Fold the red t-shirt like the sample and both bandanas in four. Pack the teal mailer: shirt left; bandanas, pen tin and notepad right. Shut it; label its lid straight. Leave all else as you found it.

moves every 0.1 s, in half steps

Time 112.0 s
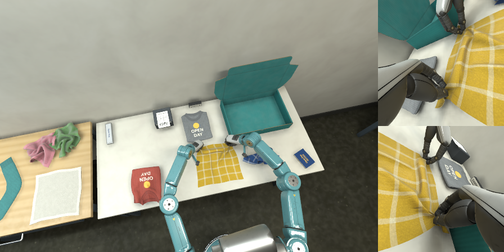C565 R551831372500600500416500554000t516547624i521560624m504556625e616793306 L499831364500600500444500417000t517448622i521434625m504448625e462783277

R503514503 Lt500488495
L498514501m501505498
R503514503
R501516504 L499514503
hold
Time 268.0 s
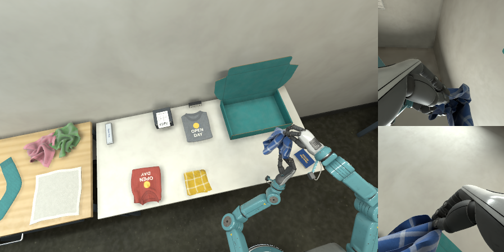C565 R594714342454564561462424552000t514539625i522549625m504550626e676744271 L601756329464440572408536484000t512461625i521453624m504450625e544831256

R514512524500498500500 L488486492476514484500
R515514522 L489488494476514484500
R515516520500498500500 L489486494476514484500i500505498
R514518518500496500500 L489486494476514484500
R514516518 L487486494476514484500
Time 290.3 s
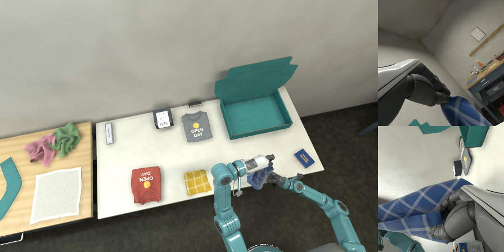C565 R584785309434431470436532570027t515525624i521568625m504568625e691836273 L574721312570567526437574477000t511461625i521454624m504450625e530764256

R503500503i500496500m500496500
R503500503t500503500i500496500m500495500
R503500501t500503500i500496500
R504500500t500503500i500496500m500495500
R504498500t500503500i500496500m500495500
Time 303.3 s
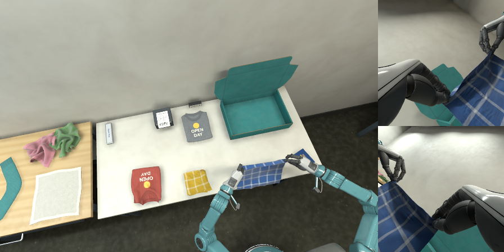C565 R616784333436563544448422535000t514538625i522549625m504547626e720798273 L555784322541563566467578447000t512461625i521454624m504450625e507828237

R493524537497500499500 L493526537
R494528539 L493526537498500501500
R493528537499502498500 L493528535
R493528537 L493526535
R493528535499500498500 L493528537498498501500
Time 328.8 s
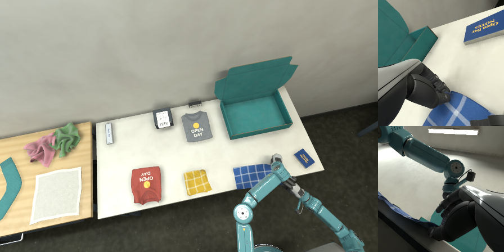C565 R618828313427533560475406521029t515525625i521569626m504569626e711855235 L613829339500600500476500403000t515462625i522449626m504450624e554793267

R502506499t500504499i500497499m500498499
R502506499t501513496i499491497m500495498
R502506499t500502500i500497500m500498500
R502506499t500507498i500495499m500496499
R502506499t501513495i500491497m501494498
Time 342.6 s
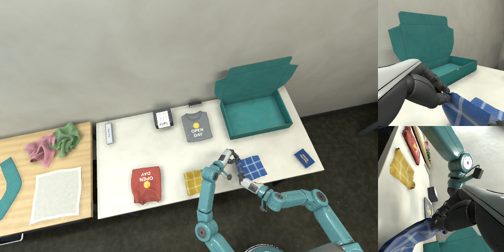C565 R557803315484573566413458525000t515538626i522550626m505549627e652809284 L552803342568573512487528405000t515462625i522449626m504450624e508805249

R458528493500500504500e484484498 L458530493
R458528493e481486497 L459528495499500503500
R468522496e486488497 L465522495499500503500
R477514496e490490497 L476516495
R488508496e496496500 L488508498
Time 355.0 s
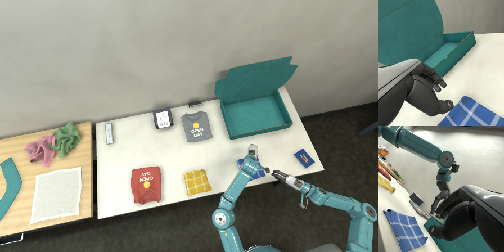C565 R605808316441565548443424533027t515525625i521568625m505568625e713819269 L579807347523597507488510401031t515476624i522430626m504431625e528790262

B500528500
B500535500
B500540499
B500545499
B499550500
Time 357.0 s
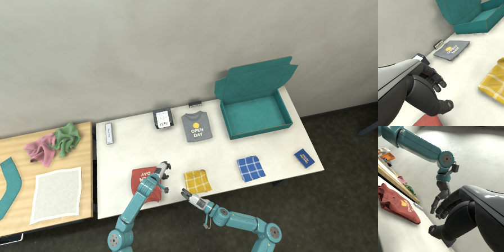C565 R478808292442565549443425533027t515525625i521568625m505568625e586819244 L452807323524597507487510401031t515476624i522430626m504431625e401790238

B500555500
B500551500
B500546500
B500541500
R500500500 B500535500
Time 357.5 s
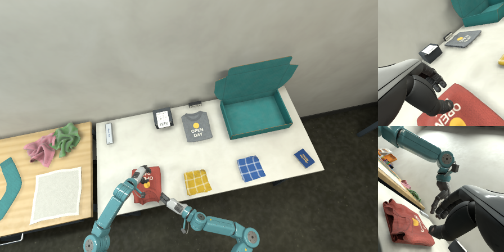C565 R451808287442565549443425533027t515525625i521568625m505568625e559819239 L425807317524597507487510401031t515476624i522430626m504431625e374790233

B500530499
B500524499
B500517500
B500510500
B500504500
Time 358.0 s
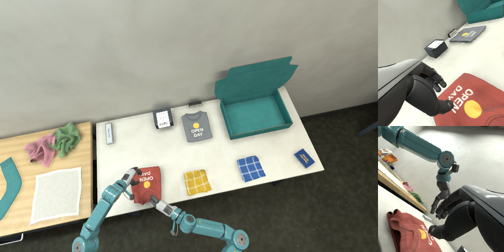C565 R439808285442565549443425533027t515525625i521568625m505568625e548819237 L413807315524597507487510401031t515476624i522430626m504431625e362790231

hold
hold
L505506496498500505500t500505500i500495500m500495500
L511514489496502510500t500507500i500493500m500493500
L517522482493502516500
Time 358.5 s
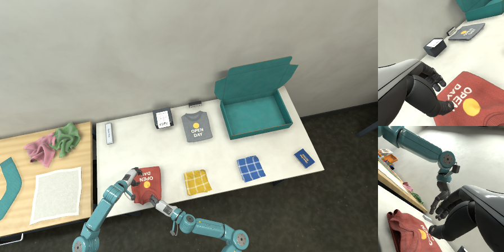C565 R439808285442565549443425533027t515525625i521568625m505568625e548819237 L414809314520598505486508401038t515479624i522427626m504427625e363790232

L520530481493502520500
L520536481494502522500
L519540482493502520500
L513542484495502515500
L512540487499502509500
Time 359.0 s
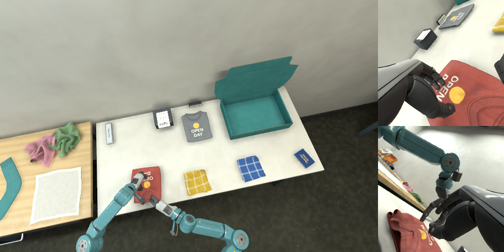C565 R439808285442565549443425533027t515525625i521568625m505568625e547819237 L418818309503600500484500401044t515483624i522423626m504424625e367791233

L508534493500502506500
L505524496
L503514497501502502500
hold
hold
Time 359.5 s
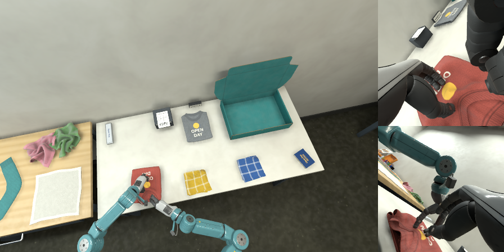C565 R439808285442565549443425533027t515525625i521568625m505568625e547819237 L419824308500600500482500402044t515483624i522423626m504424625e366794233

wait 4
L500502500
hold
L500502500
hold
L500502500
hold
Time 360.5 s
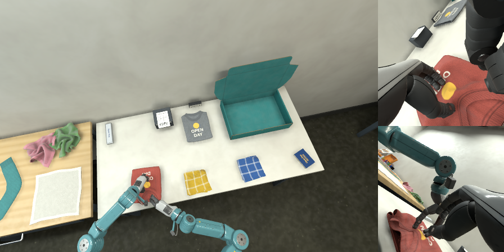C565 R439808285442565549443425533027t515525625i521568625m505568625e547819237 L419824308500600500482500402044t515483624i522423626m504424625e366794233

L500502500
hold
L500502500
hold
L500502500
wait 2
L500502500
hold
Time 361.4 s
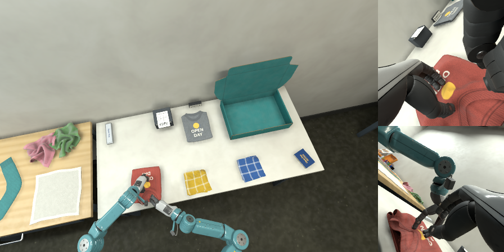C565 R439808285442565549443425533027t515525625i521568625m505568625e547819237 L419825308500600500482500402044t515483624i522423626m504424625e366795233

hold
L500502500
hold
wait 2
L500502500
hold
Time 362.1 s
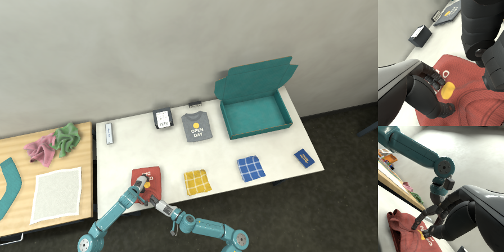C565 R439808285442565549443425533027t515525625i521568625m505568625e547819237 L419826308500600500482500402044t515483624i522423626m504424625e366795232

hold
hold
hold
R512504497 L500504500
R525510497 L500508500
R529512497 L500510500
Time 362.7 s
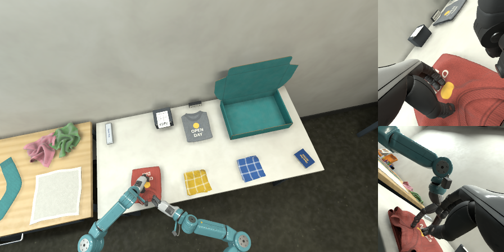C565 R443809284442565549443425533027t515525625i521568625m505568625e550819235 L419827308500600500482500402044t515483624i522423626m504424625e366796232

R526512496 L500508500
R516506498 L500506500
hold
Lm501500500
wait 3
Li499500499
Lm500500501
hold
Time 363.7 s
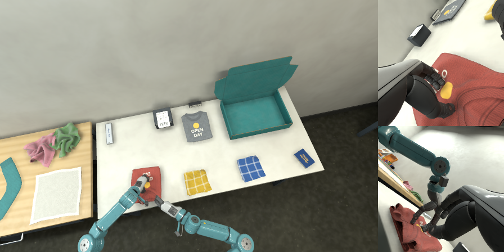C565 R445810284442565549443425533027t515525625i521568625m505568625e553818232 L419828308500600500482500402044t515483624i521424625m505424625e366796232

L500502500
hold
Li500500501m499500500
L500502500t501500501
hold
hold
Li501500500
L500502500
Lt500500499m500499499
hold
Lt500501499
Lm501500500
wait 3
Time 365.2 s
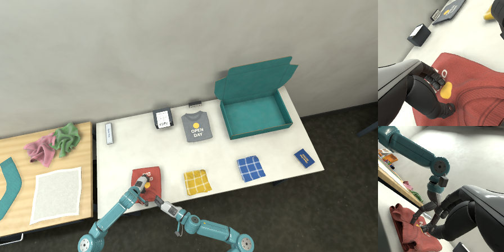C565 R445810284442565549443425533027t515525625i521568625m505568625e553818232 L419828308500600500482500402044t515483624i521424626m505424625e366796232

Lm500500501 B499500500
B498500500
L500502500t500500501 B496500500
Li499500499 B495500500
B494500500
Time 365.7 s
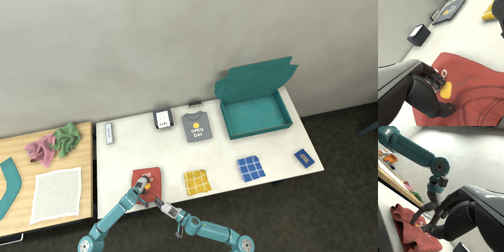C565 R446810282442565549443425533027t515525625i521568625m505568625e554818230 L420828306500600500482500402044t515483625i521423625m505423626e366797231

Lm499500500 B494500500
Li500501500 B493500500
B491500500
Lm500501500 B490500500
B490500500
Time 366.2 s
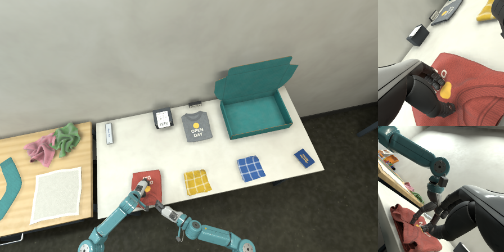C565 R446810278442565549443425533027t515525625i521568625m505568625e554818226 L421828301500600500482500402044t515482625i521424625m504424625e367797226

B491500500
Lt499501499i501500501 B490500500
B490500500
B490500500
B490500500
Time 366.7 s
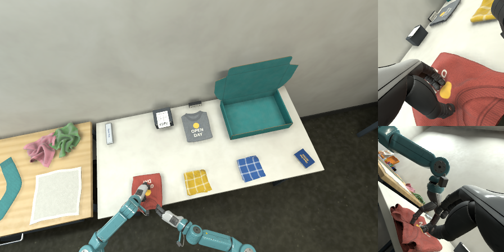C565 R447810272442565549443425533027t515525625i521568625m505568625e555818220 L422828296500600500482500402044t515483624i521424626m504424625e368797221

Li500501500 B491500500
B491500500
B492500500
Lt501500501 B493500500
Lm501500500 B494500500
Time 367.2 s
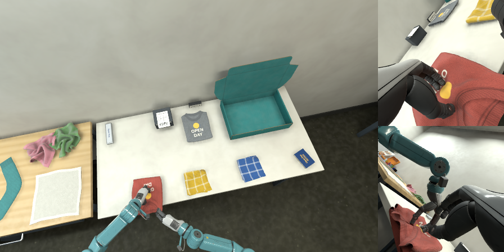C565 R448810268442565549443425533027t515525625i521568625m505568625e556818216 L422828292500600500482500402044t515483624i521424626m504424625e369797216

Li500500499 B495500500
B496500500
B497500500
hold
Lt500501499i499500500
Lm499500499 B499500500
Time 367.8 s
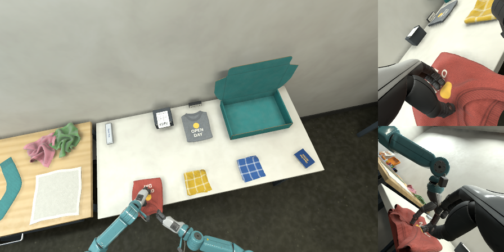C565 R449810266442565549443425533027t515525625i521568625m505568625e557818214 L423828290500600500482500402044t515483625i521424625m505424625e369797214

hold
hold
hold
L500500500t500498500
Lt500494500i500503500m500501500
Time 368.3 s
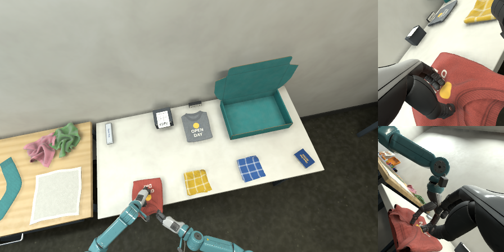C565 R449810266442565549443425533027t515525625i521568625m505568625e557818214 L423828290500600500482500402044t515483624i521424625m504424624e369797214

Lt501491499i500505500m500502500
hold
Lt500496500m500502501
Lt500500501
hold
Lm500502500
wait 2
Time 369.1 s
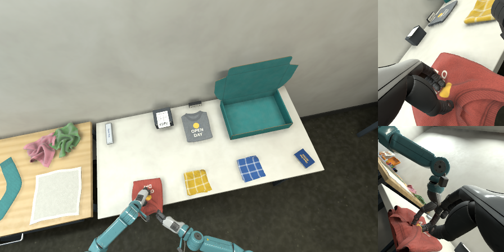C565 R449810266442565549443425533027t515525625i521568625m505568625e557818214 L423828290500600500482500402034t515476624i520428625m504427625e369796214

R502500499500502504500t500495500i500506500m500506500 L499486498504500499500t500503500i501498500m500499500
R502502499499502509500t500489500i500511500m500512500 L499470496510502498500t500512501i501489501m500490501
R503504497499504513500t500484500i500516500m500516500 L496454491514502497500t500522501i500479501m500481501
R503506497500506517500t500482500i500518500m500518500 L497448486517502495500t500523500i500478500m500480500
R503506497502506514500t500481500i500518500m500518500 L495458483524504495500m500485499
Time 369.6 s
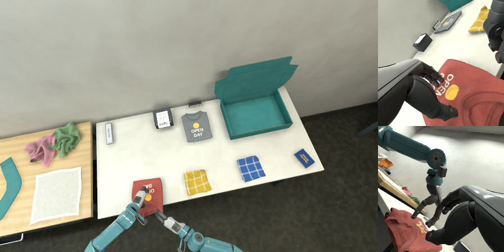C565 R449811266437560550451420535057t515511625i521583625m505583625e556825210 L422819288502599510481510402069t515495625i521410626m504411626e364795213

R501508497503506512500i500513500 L492474480527504493500i500494499
R499508496504506509500 L488486475527504493500
R500508496505506507500 L486488471529504492500
R500508494504506505500 L482490466529506492500
R500508494504508505500 L479492463529506492500e441526461
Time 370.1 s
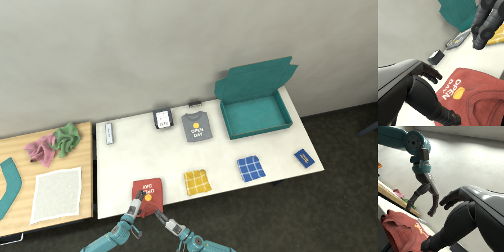C565 R449813265436553555460415535084t515497625i521596625m504596625e553834206 L419814282509593536479537410084t515502624i521404625m504404625e350801206

R499508496504508505500 L478496461531504492500e444528458
R499510496504508505500 L480498461531504492500
R499512496504506505500 L480498461529506492500
R499512496506506504500 L482498462529506492500
R499512496506508504500 L485502463529504492500
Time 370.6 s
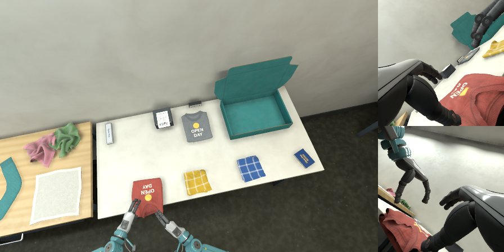C565 R449815264437548562466412533084t515497625i521596625m504596625e549843201 L414812273518578560479563425084t515502624i521404625m504404625e337810194

R497514497504508505500 L487506467529504492500
R496514500505508507500 L488510466530504490500
R496514501507508506500 L490518465530504490500
R492516501509508507500 L492528464530502490500
R490520502509510507500 L493534466530502490500
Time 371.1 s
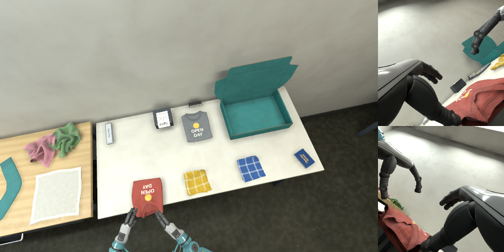C565 R448818264439540569473409530084t515497625i521596625m504596625e541853193 L412815264526556578483583446084t515502624i521404625m504404625e332825179

R489524504507510506500 L495540472530502490500e508572434
R487528505507508506500 L498546479530502490500e519574436
R487542510507506506500 L500556496525502492500
R486554514506506504500 L504564509517502495500
R485550521505504502500 L506554521512500497500
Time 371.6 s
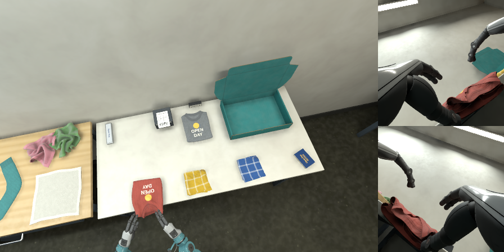C565 R445828266443533575480406526084t515497625i521596625m504596625e528863181 L411827261531535588489594467084t515502624i521404625m504404625e338844164

R482536529503502503500 L508536531507500497500
R476518538 L510518546e533518523
R473506545 L510506552502500499500e528506538
R474502543 L511500548e524500538
R479500532 L509500537
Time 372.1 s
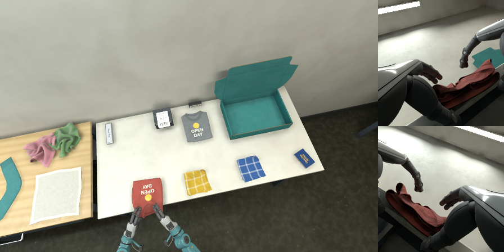C565 R438833276443531576482405525084t515497625i521596625m504596625e517865185 L414832272532531590490595471084t515502624i521404625m504404625e347850169

R488498518 L505498522
hold
hold
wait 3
R502500499
hold
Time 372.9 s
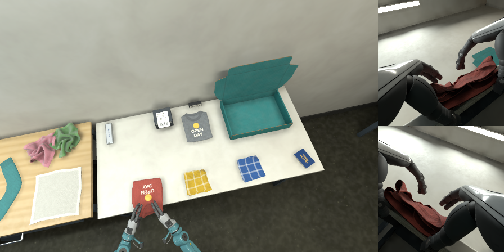C565 R437832278443531576481405525084t515497625i521596625m504596625e516864187 L415832274532531590490595471084t515502624i521404625m504404625e348850171

hold
hold
R500500504t500504500i500495500m500495500 L498502505t500495500i500506500m500505500
R501500508 L497502508
R500500506i500495500m500495500 L498502505t500495500i500506500m500505500
R501500502t500503500i500495500m500495500 Lt500496500i500506500m500505500
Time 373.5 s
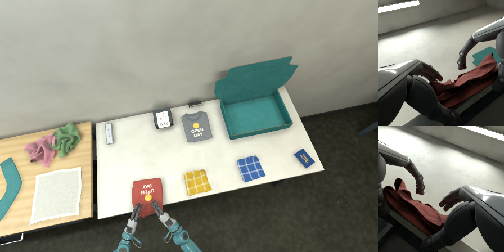C565 R437833279443531576481405525075t515501625i521592625m505591625e516864187 L414832276532531590490595471074t516498624i521409625m504408625e349850172

Rt500503500i500495500m500495500 L499500498t500496500i500506500m500505500
R501498497t500503500i500495500m500495500 L499498496t500495500i500506500m500505500
R502498495t500503500i500495500m500495500 L500498496i500506500m500505500
R502498495t500503500i500495500m500495500 L500498496t499501500i500506500m500505500
Rt500503500i500495500m500495500 L499498496i500505500m500505500
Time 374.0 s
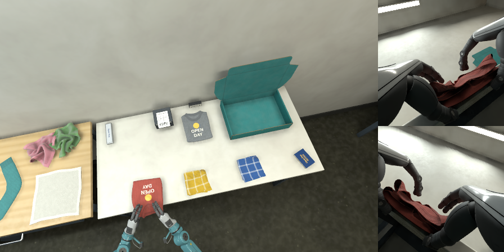C565 R438832279443531576481405525064t515505625i521584625m505584625e516864187 L414832275532531590490595471063t516494624i521418625m504415625e348850171

R501500497t500503500i500495500m500495500 L499498496i500505500m500505500
R501500497t500503500i500495500m500495500 Lt500501500i500505500m500505500
R503498497t500503500i500495500m500495500 L501500497i500505500m500505500
Rt500504500i500495500m499495500 L500500496i500505500m500505500
R501500497i500495500m499495500 Li500504500m500505500
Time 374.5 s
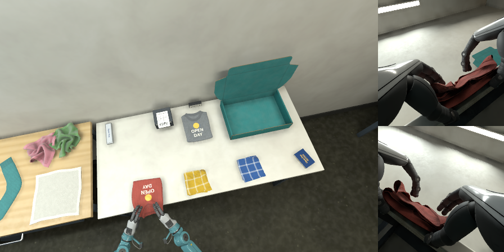C565 R438832278443531576481405525052t516509625i521577625m504577625e517864187 L414832274532531590490595471057t515496624i521426625m504423625e348850171

R500500496t500504500i500495500m500495500 L499500498i500504500m500505500
Rt500505500i500495500m500495500 L499500498i500504500m500505500
R501500497i500495500m500495500 L499500496i500504500m500505500
Rt500505500i500495500m500495500 Li500504500m500505500
R502500499t500505500i500495500m500495500 L499500498i500504500m500505500
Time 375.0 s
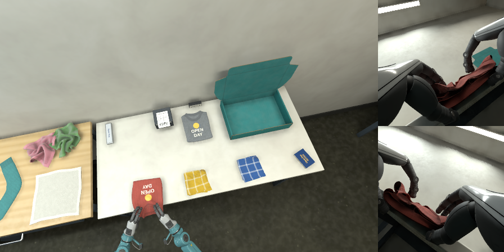C565 R438832277443531576481405525039t516515625i521569625m504569625e517864186 L414832273532531590490595471050t515496625i521432625m504430625e347850170

R502500499t500506500i500495500m500495500 L499500498i500504500m500505500
R501500497t500506500i500495500m500495500 L499500498i500504500m500505500
R501500497t500506500i500495500m500495500 L499500498i500504500m500505500
Rt499506500i500495500m500495500 L501500497i500504500m500505500
R502500499t499506500i500495500m500495500 L501500497i500505500m500505500
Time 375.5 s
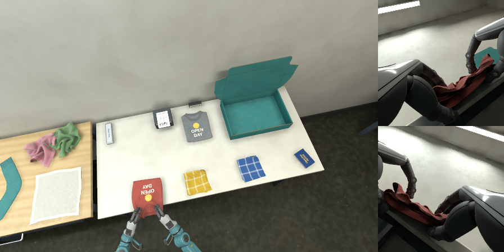C565 R439832277443531576481405525023t516523625i521562625m504562625e518864186 L414832273532531590490595471043t515496625i521438625m504438625e347850170

Rt500507500i500495500m500495500 L499498498i500505500m500505500
R501498497t500507500i500495500m500494500 Li500505500m500505500
Rt500507500i500494500m500494500 Li500505500m500505500
Rt500507500i500494500m500494500 Li500505500m500506500
Rt500507499i500494499m500494499 Li500505500m500506500
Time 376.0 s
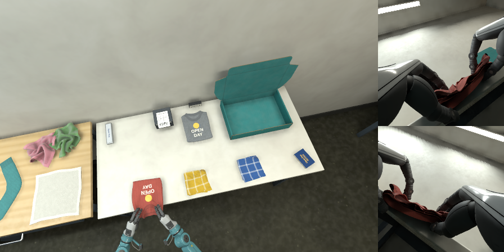C565 R439832276443531576481405525008t515532625i521555626m504555626e518864186 L414831272532531590490595471036t515496625i521445626m504445626e347849170

Rt500507499i500493499m500493499 Li500506500m500506500
Rt500508499i500492498m500492499 Li500506499m500507499
Rt500509498i499494498m501496498 Li500506499
Rt501516495i499489496m501493496 Lt500491500m500504498
Rt502522493i498486495m501491495 L500502500t500484499i499507497m501505497
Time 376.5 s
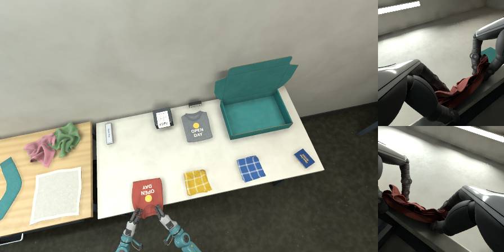C565 R439831276443531576482405525004t515533626i521552626m504553627e518864186 L414831272532531590490595471029t515495625i521452625m504450626e347849170

Lt501479498i499510496m501508496
Lt501481498i499509496
Lt501486498
hold
Lt500491499
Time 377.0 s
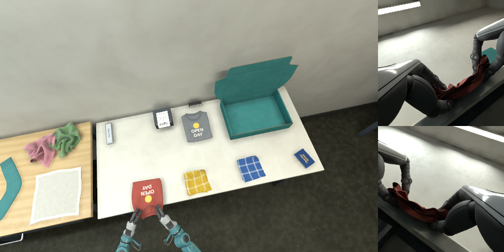C565 R439831276443531576482405524004t515534626i521552626m503552627e518864186 L414830272532530590490595471007t516476623i521454624m504453625e347849170

Lt500491498
hold
R501502502 L500504500t500491498
R501500502 L500502500
R501498502 L500500500
R501496502 L500498500t500491498
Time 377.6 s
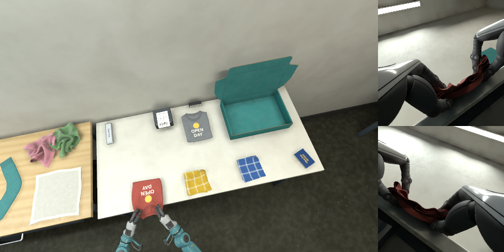C565 R439831277443531576482405525003t515534625i521552626m503552627e518864186 L414830272532531590490595471006t516475623i521454624m504454625e346849170

R500494500 L500496500
R500494500 L500494500
R500492500 L500494500
R500492500 L498494501
R500494500 L498492501
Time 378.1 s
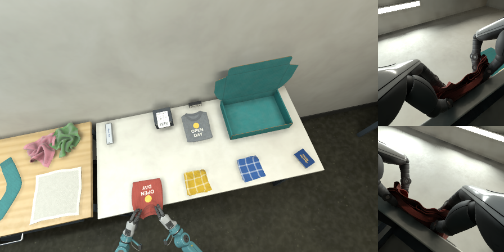C565 R439829277443531576481405525003t515534625i521552626m503552627e519864187 L414829272532531590490595471005t516474623i521454624m504454625e346848171

R500494500 L500492500
R500492500 L500494500
R500490500 L500494500
L500494500
hold
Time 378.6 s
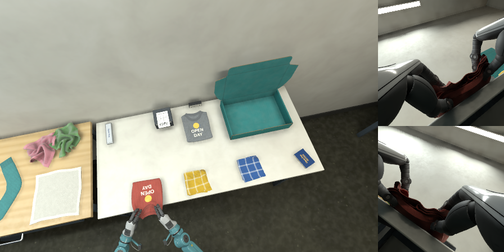C565 R439827277443531576481405525003t515534625i521552626m503552627e520863189 L414827272532531590490595471005t516474623i521454624m504455625e345847171

R500500500
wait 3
R501488502497500499500 L500488504496498501500
R500476506491500495500 L497474510490498502500
R498464512486498493500e546456570 L497460514484500504500
R498456516484496492500e549440584 L497452519481500506500
